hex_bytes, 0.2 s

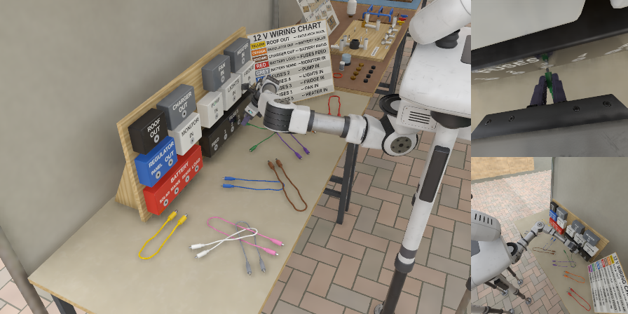R -3 982 1519, -44 87 23, 46 0 89, 12. Base. Camera 1051, -3 61 79, 100 4 0

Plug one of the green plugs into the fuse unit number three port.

80E803811800800800FFF800800800
